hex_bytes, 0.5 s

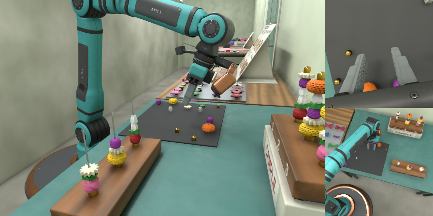R 72 210 697, -36 93 10, 30 1 95, 38. Camera 301, -1 32 95, 100 4 0

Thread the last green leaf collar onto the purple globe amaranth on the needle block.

6EFDAC8A2800800800A70
